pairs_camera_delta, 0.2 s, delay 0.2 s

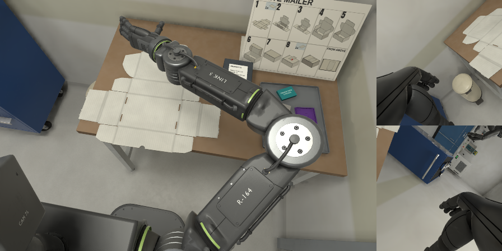R -123 -275 648, -3 -85 53, -100 6 4, 81, tips 13 -10 103, 18 89 104, 3 90 105, -11 90 102, -24 88 86. L -581 -58 651, -1 42 91, -17 89 -41, 81, tips 13 10 103, 18 -89 104, 3 -89 105, -11 -90 102, -24 -88 86. Base. Camera 1652, 1 -42 -91

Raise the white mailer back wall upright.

R: position x=+158 y=+81 z=+94 rotation rx=-46.8 ry=-17.5 rz=+65.7 thumb thumb_x=+0 thumb_y=+0 thumb_z=+0 index index_x=+0 index_y=+0 index_z=+0 middle middle_x=+0 middle_y=+0 middle_z=+0 ring ring_x=+0 ring_y=+0 ring_z=+0 little little_x=+0 little_y=+0 little_z=+0 | L: position x=+0 y=+0 z=+0 rotation rx=+0.1 ry=-0.1 rz=+0.0 | base forward=+0 left=+0 turn_left=+0.0
